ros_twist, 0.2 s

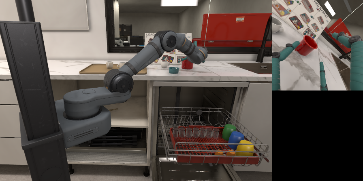R 888 100 823, 74 66 -9, 10 2 100, 127. Base. Camera -113 -624 958, 55 77 -33, 81 -58 0

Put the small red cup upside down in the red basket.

twist: {linear: {x: 0.076, y: 0.142, z: 0.036}, angular: {x: 0.03, y: -0.31, z: 0.08}}
gripper: {position: 0.127}
cmd_vel: {linear: {x: 0.000, y: 0.000}, angular: {z: 0.00}}
